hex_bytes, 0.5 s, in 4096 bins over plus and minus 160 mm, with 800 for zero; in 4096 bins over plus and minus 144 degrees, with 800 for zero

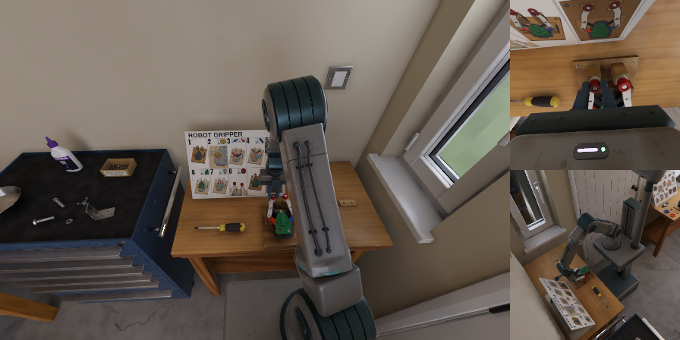R 75 681 500, 0 98 -17, 100 0 5, 20. Base. Camera 770, 0 73 68, 100 0 0

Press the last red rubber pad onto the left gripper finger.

7FB8007DF801800807AF2800800800
